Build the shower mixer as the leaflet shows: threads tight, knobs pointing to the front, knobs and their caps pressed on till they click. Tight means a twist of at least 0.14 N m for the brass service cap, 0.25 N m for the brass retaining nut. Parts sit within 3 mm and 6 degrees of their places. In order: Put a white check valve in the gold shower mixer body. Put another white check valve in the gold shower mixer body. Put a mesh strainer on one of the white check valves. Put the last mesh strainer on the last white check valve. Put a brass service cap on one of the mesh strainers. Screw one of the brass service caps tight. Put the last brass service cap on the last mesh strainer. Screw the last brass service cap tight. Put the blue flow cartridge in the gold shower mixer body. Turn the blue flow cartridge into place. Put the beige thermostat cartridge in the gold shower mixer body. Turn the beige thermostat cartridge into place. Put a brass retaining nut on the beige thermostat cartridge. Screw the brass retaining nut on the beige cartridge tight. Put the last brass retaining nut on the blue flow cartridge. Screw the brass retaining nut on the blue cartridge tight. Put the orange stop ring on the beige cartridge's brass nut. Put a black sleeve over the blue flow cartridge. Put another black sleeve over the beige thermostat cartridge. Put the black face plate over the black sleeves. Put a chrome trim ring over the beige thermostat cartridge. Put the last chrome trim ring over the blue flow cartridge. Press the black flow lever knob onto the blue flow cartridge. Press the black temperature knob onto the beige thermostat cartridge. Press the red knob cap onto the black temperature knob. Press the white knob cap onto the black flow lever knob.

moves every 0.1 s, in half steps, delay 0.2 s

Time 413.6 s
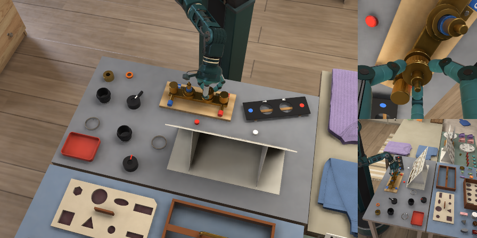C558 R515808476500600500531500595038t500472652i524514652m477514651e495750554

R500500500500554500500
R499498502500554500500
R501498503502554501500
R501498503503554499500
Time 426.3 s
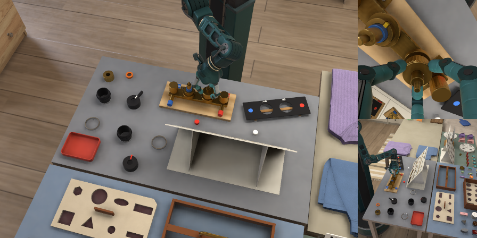C558 R515808476500600500600500506038t500473652i524514652m476514652e503750536

Rt500499500i499500500m501500500
Ri501500500m499500500
Rt500499500i501501500m499501500
Rt500499500i502501500m499501500
Rt500498500i503502500m498501500
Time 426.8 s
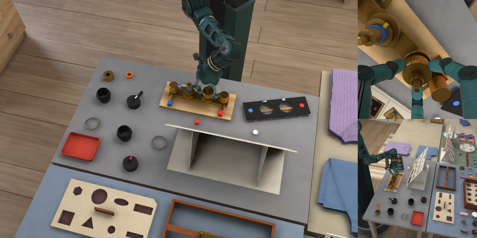C558 R515808476500600500600500506042t500471653i525514652m474515652e503750536

Rt500497500i502501500
Rm499501499
Ri501501500m499500500
hold
R498500499498476499500
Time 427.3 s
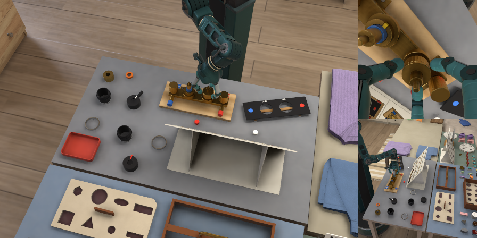C558 R515808477500600500600500506047t500467653i527516652m473516652e503750536

R500500500498434499500m499500500
R500500500500404500500
R500500500500392500500
R498500499498390499500i501500500
